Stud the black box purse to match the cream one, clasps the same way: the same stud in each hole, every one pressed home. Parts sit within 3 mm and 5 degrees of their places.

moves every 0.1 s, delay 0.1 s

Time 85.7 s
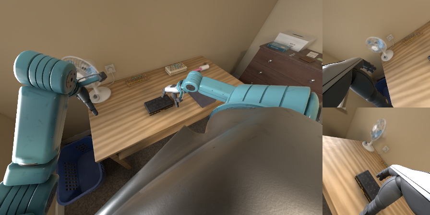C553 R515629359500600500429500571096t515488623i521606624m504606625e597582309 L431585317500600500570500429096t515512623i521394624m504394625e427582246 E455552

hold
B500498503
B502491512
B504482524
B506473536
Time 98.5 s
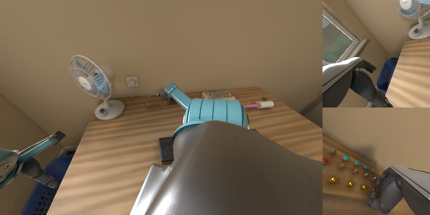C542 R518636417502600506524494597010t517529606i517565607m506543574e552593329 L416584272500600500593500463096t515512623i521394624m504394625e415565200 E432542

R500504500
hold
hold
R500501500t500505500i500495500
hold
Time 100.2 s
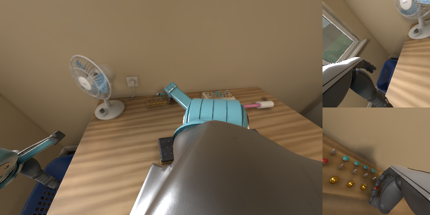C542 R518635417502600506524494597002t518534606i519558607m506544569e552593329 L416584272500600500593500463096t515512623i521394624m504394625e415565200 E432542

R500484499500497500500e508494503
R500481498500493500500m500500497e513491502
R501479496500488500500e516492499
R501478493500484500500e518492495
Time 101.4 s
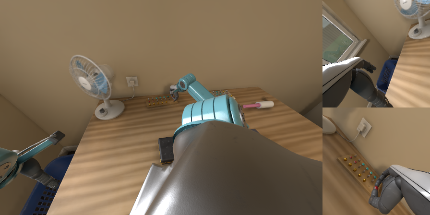C542 R521615400498600506464494593002t518534606i519558608m506545563e571586319 L416584272500600500593500463096t515512623i521394624m504394625e415565200 E432542

R503500471500481500500
R502501472499481500500
R502500473499481500500
R502500473499481500500
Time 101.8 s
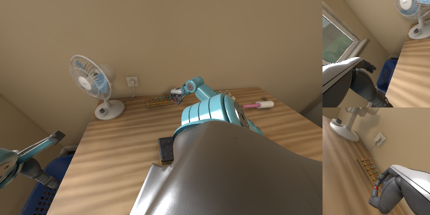C542 R522615388497600505439494579002t518534606i519558608m506545563e578585310 L416584272500600500593500463096t515512623i521394624m504394625e415565200 E432542

R503499472499480501500
R504500471499480500500
R504500471500481500500
R503500471500481500500
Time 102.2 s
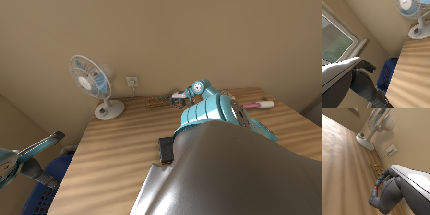C542 R523615376496600504419494559002t518534606i519558608m506545563e584583304 L416584272500600500593500463096t515512623i521394624m504394625e415565200 E432542

R503499471499481500500
R504500471499481500500
R504500471499481500500
R504500472499481500500
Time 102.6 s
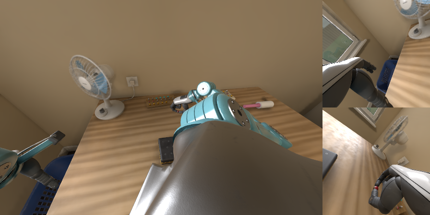C542 R525615363495600503406494535002t518534606i519558608m506545563e587580297 L416584272500600500593500463096t515512623i521394624m504394625e415565200 E432542

R504500473499481500500
R505501473499481500500
R505501472499481500500
R505502472500481500500
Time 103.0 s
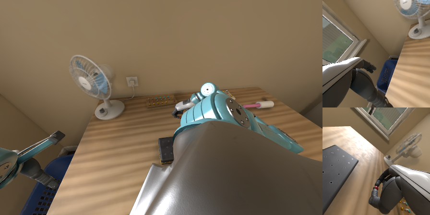C542 R527615352494600501400494508002t518534606i519558608m506545563e589578293 L416584272500600500593500463096t515512623i521394624m504394625e415565200 E432542

R505504472500481500500
R504505473499481500500
R503506475499481500500
R502507478499481500500e496507498
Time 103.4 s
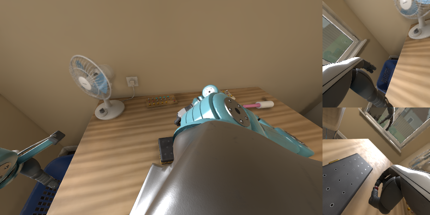C542 R529616340494600499402494480002t518534606i519558608m506545563e591577289 L416584272500600500593500463096t515512623i521394624m504394625e415565200 E432542

R502507480499480500500e494511500
R502507484500481500500
R502507486500481499500
R501507488499481499500
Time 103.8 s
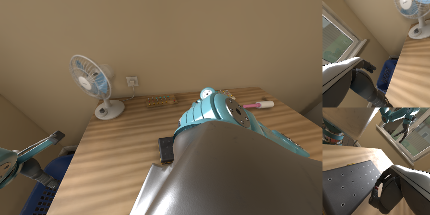C542 R530619332494600498411494454002t518534606i519558608m506545563e590579288 L416583272500600500593500463096t515512623i521394624m504394625e415565200 E432542

R501506490499483500500
R501505492500487500500
R500503495500491500500
R500502498
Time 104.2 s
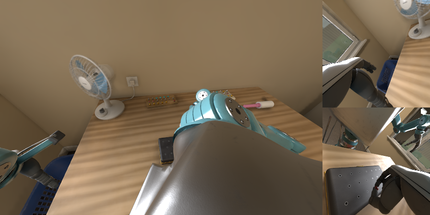C542 R530622328496600496424494435002t518534606i519558608m506545563e590578292 L416583272500600500593500463096t515512623i521394624m504394625e415564200 E432542

hold
R500500500
hold
R500500500
R503504499
R505507498
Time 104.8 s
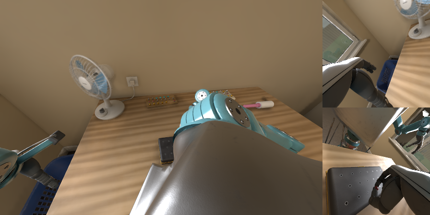C542 R530622328496600496425494434002t518534606i519558608m506545563e590578293 L416583272500600500593500463096t515512623i521394624m504394625e415564200 E432542

R504507499
R502506500
R501505500
R500503500
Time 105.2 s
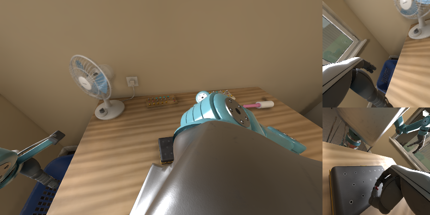C542 R532625327496600496425494434002t518534606i519558608m506545563e590578291 L416583272500600500593500463096t515512623i521394624m504394625e415564200 E432542

R500501500
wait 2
R500501500
hold
R499503500
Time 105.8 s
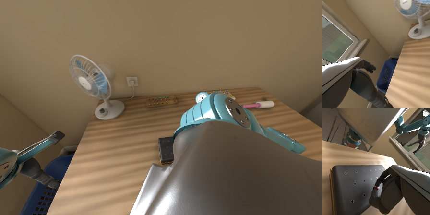C542 R532625327496600496425494434002t518534606i519558608m506545563e589578291 L416583272500600500593500463096t515512623i521394624m504394625e415564200 E432542

R500505500
hold
hold
hold
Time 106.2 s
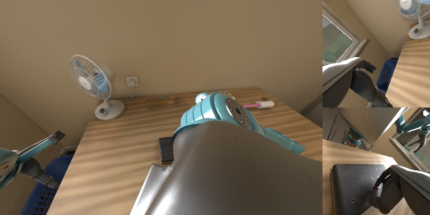C542 R532627327496600496425494434002t518534606i519558608m506545563e589579291 L416583272500600500593500463096t515512623i521394624m504394625e415564200 E432542

R500504500
R500507500
R500506500
R500504500t501505497i500495498
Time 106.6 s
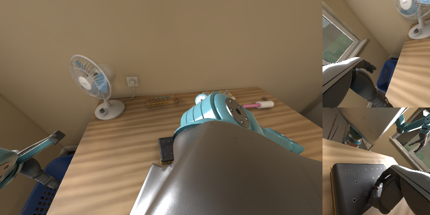C542 R532628327496600496425494434002t518534606i519558608m506545563e589579291 L416583272500600500593500463096t515512623i521394624m504394625e415564200 E432542

R500501500
R500498500
R499497500
hold
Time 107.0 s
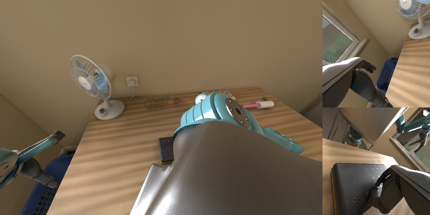C542 R532628327496600496425494434002t518534606i518558608m506545563e589579291 L416583272500600500593500463096t515512623i521394624m504394625e415564200 E432542

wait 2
Rt500503499i500497499
Rt499500500i500499500
Rt500499500i500501500
R500500500t500498500i500502500
Rt500497500i500503499
Rt500497501i500503500
Rt500497500i499505500m500500501
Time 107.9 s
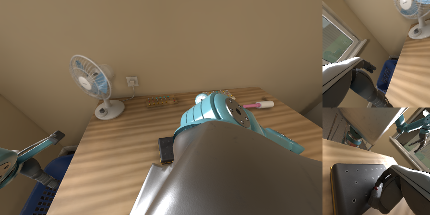C542 R532628327495600496425494434006t518531606i518560608m506545563e589579291 L416583272500600500593500463096t515512623i521394624m504394625e415564200 E432542

Rm500499505
Rt500500499i500502499m500500506
Rm500500506
R500497500m500500506
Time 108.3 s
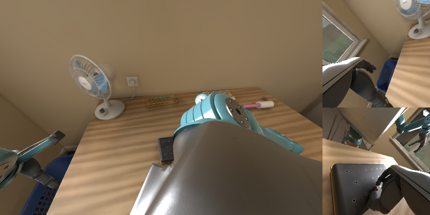C542 R532628327496600496425494434010t518529606i517565608m506544567e589579291 L416583272500600500593500463096t515512623i521394624m504394625e415564200 E432542

R500492499m500499505
R499486500500503500500
R498480502500507500500
R494477510500512500500
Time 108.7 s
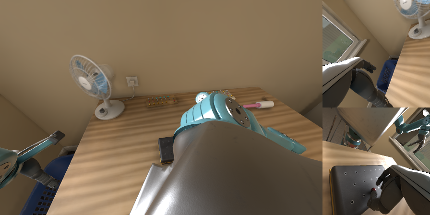C542 R531624327496600496424494435009t518529606i518565607m506543574e590578291 L416583272500600500593500463096t515512623i521394624m504394625e415564200 E432542

R487479521500516500500
R481485533500518500500
R479491541500519500500
R478494544500519500500
